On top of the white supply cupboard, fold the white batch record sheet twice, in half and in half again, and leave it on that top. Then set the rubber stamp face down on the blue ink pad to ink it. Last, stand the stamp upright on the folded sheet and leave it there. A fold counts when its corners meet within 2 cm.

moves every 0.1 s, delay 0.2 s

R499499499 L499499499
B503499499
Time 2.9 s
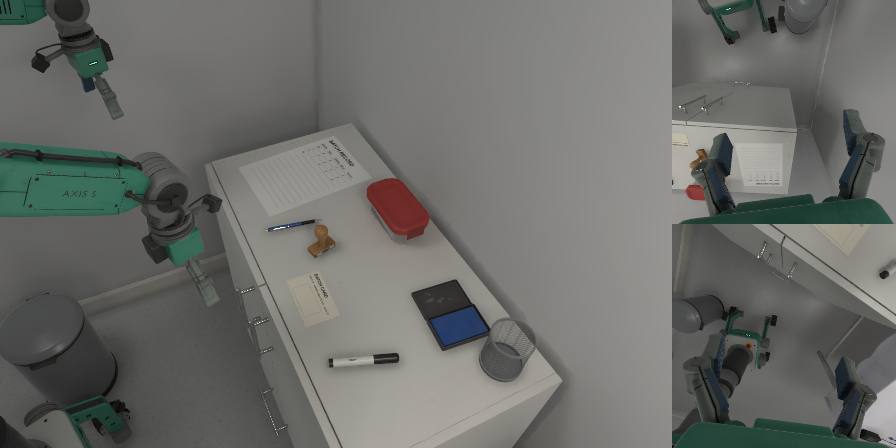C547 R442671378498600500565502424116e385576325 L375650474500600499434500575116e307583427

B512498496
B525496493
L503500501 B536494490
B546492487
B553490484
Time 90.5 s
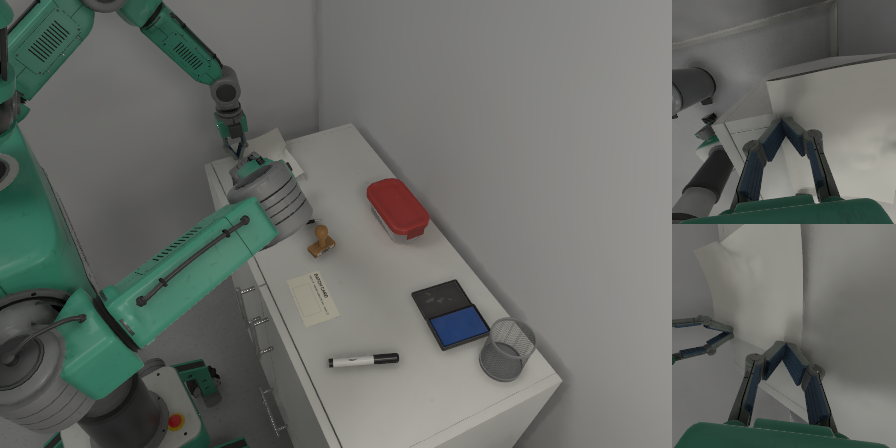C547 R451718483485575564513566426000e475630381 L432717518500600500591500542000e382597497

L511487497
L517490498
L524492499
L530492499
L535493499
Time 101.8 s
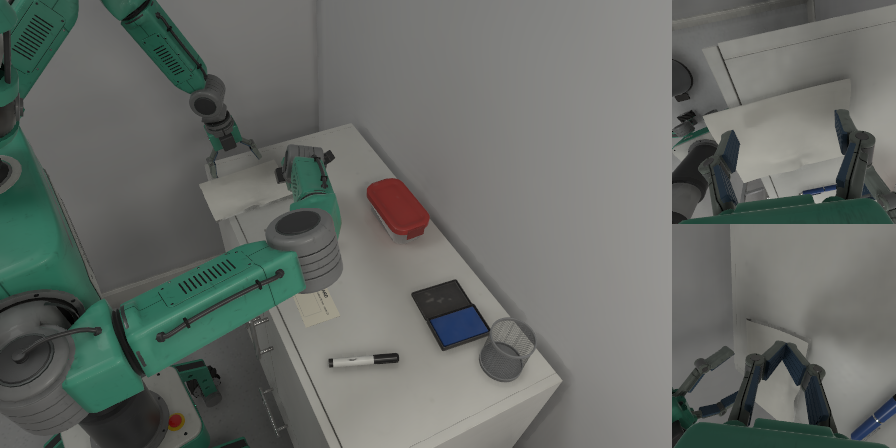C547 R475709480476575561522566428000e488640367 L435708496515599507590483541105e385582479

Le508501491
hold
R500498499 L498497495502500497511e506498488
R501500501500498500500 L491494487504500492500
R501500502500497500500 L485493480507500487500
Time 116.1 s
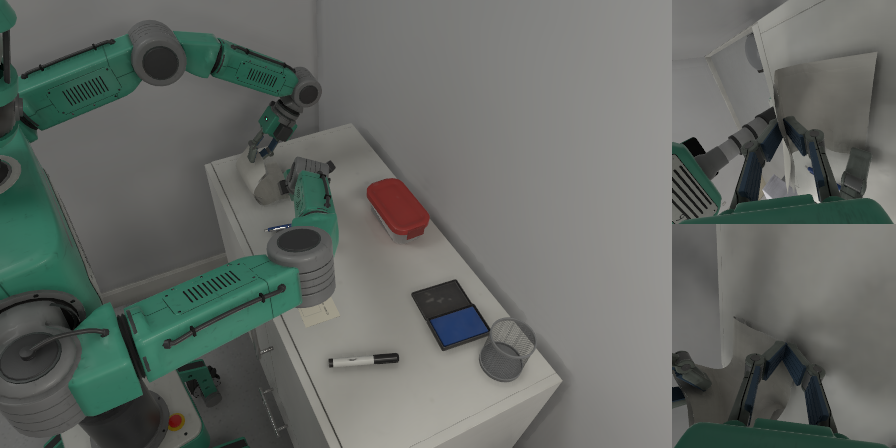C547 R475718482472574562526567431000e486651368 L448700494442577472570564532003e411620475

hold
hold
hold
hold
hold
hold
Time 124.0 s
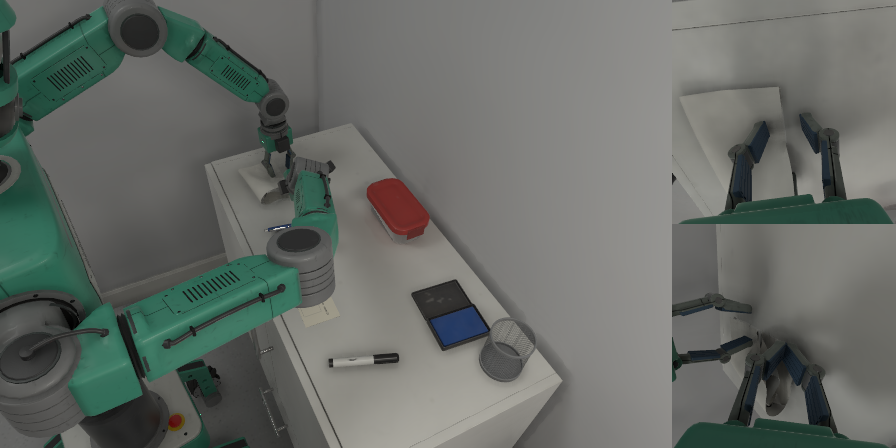C547 R475718482472574562526567431000e486651368 L462717504502600502585497552041e405604474

hold
L500500499
L500501499
L499502500
L499503500
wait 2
R500500496
R502498493
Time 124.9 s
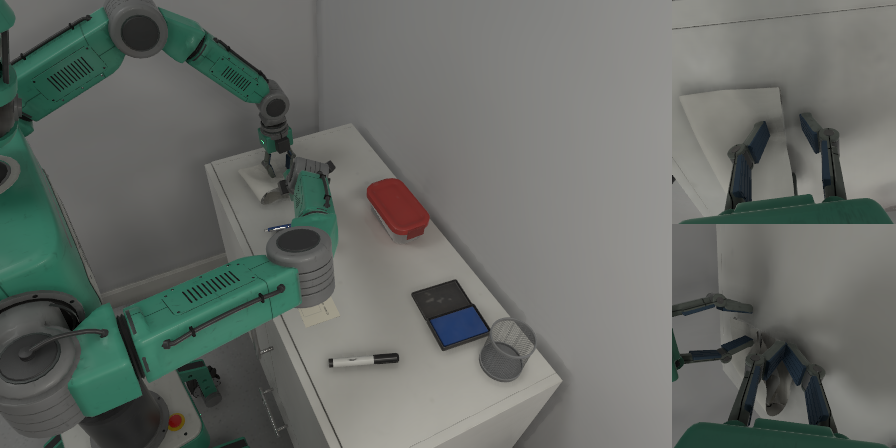C547 R475718482472574562526568431000e486651368 L462718504502600502586497552041e406605474

R504493490
R505488488 L500503499500500499500
R506484484499501500500
R505483480499503500500 L499502499
R502480480499503499500
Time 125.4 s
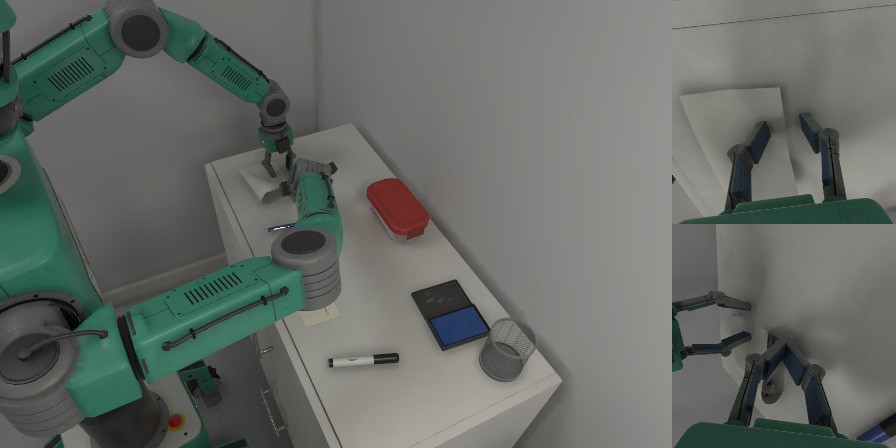C547 R477716478472574561526567431000e489648365 L462718504502600502585497552040e406605474

R497478482498503499500e507477487
R485477489498506500500 Le504506498
R473477497499508500500e492461508
R464482502499509500500
R464483510499509499500
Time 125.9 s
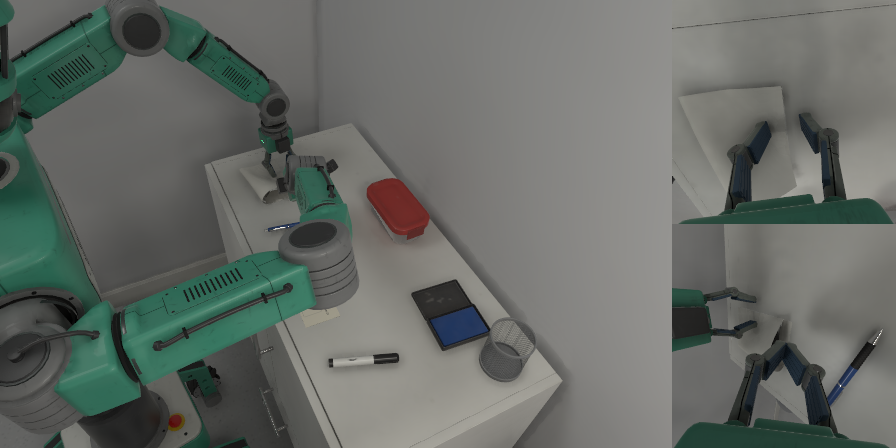C547 R476705469478575562521566428000e493634357 L463718504503600502585497552041e406605474

R466494518498507500500e473480531
R470498529499506500500
R472502537499506500500e473511537
R472503541499506500500
R475506537499505500500
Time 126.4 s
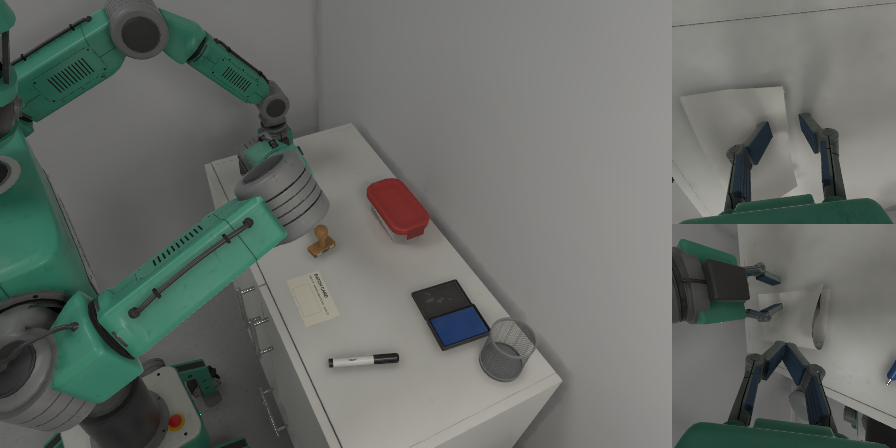C547 R458700476487577563511564424000e479616372 L462718503502600502585497552039e406605473

R478507530500505500500
R485510522
R491514516
R495517510e492525510
R496518506
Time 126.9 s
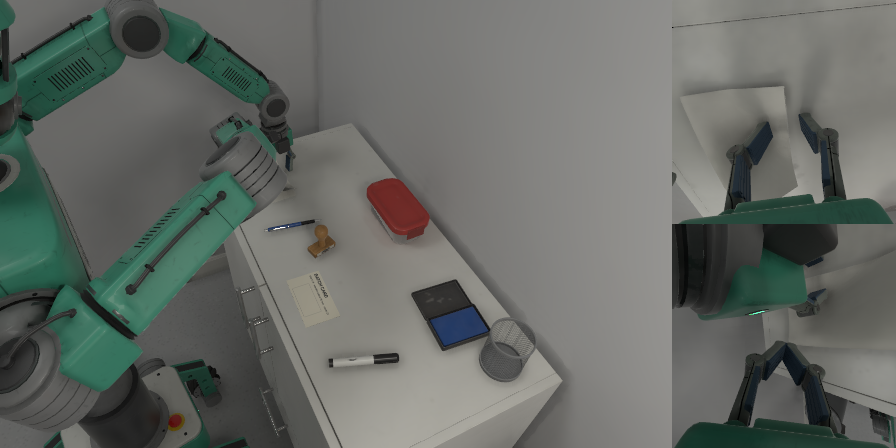C547 R445704495493578562505562422000e464624389 L462718504503600502585497552039e406605473

R496516502
R497514500
R496512498
R496510498
R497507498e500513501
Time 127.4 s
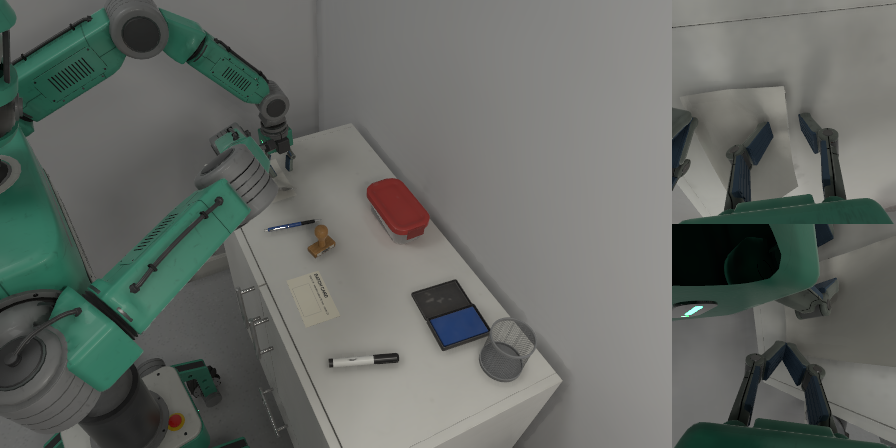C547 R443714499493578562504563422000e460632393 L462718504503600502585497552039e406605473

R499506498
R499505498e503514499
R499503498
R499503498
hold
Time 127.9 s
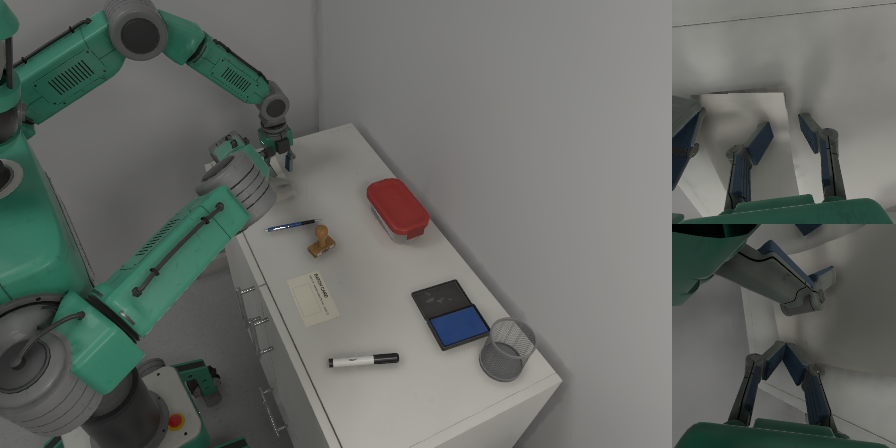C547 R442718498493578563504563422000e460636393 L462718504503600502585497552039e406606473

hold
R499496497
R501490495
R507489489
R511493483
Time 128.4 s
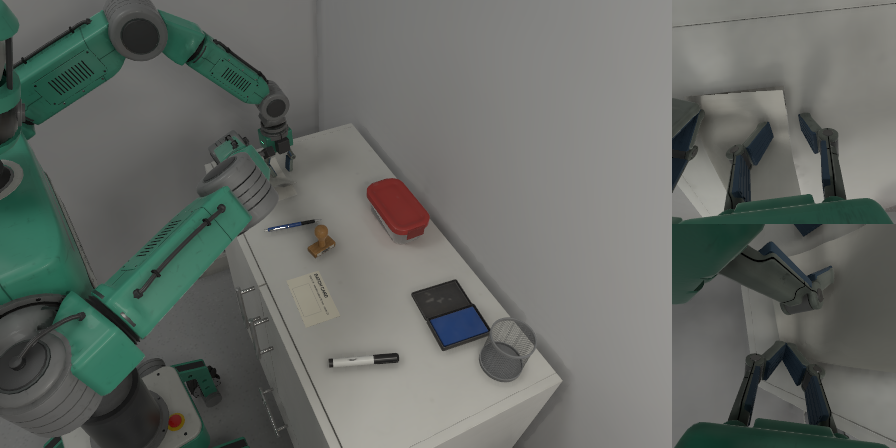C547 R442717498493578563504563422000e460636393 L462718504503600502585497552039e406606473

R508501485
R501508492
R497509496
R497505497
R498496496
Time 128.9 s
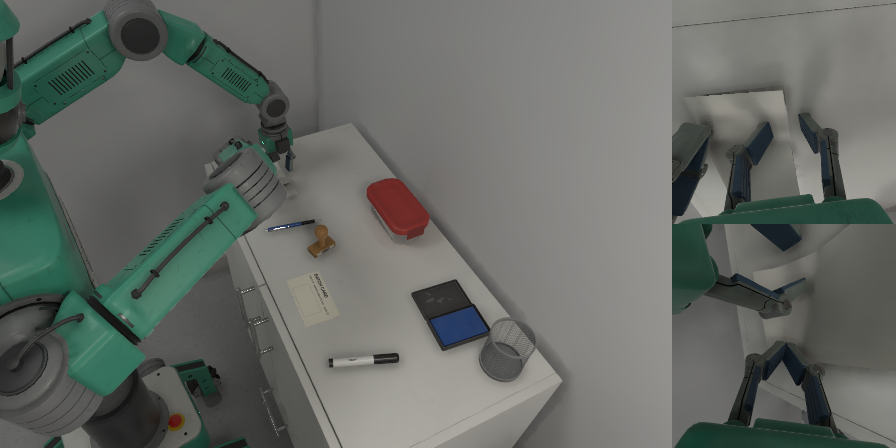C547 R445718493493578563504563422000e464631390 L462718504503600502585497552039e406606473

R500490494e506498496
R506489488
R511494483
R507502486
R501509491
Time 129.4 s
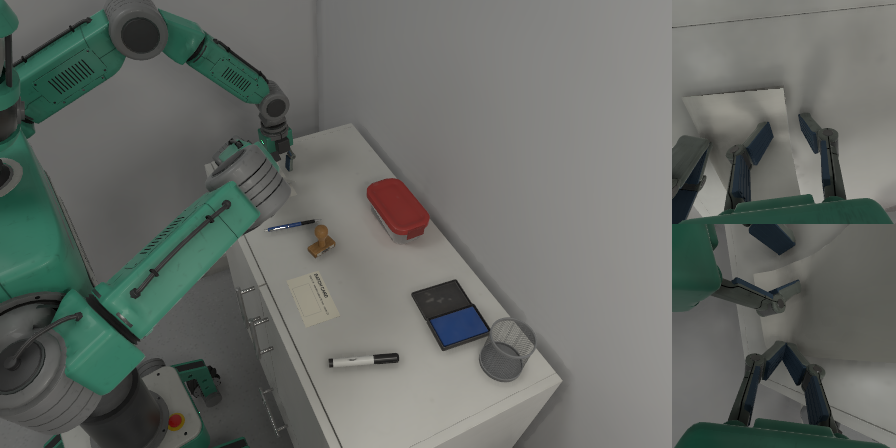C547 R447715489493578563504563422000e466629388 L462718504503600502585497552039e406606473

R498510495
R498506497
R499496497
R500490495
R505490489
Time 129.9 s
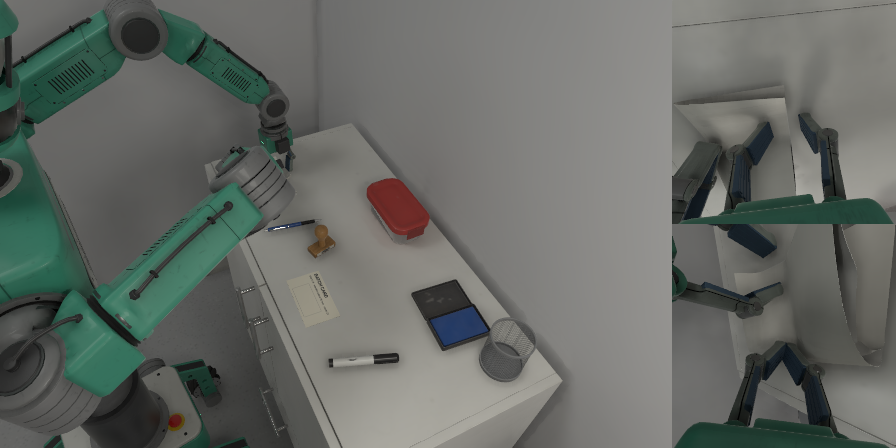C547 R448718486493577563504563423000e468628387 L462718504503600502585497552039e406606473

R510494485e512496489
R507502487
R501509491
R497509495
R497506497
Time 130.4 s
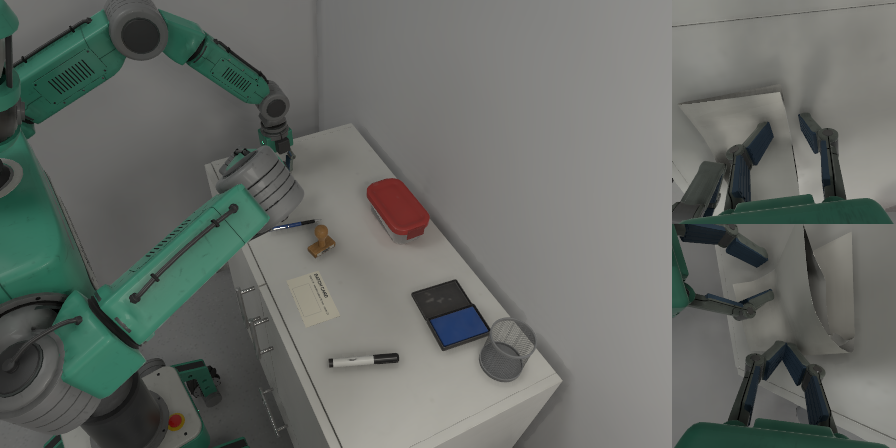C547 R451717482493578563504563422000e471625383 L462718504503600502585497552039e406606473

hold
hold
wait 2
L500498500
L500494500
L500492500
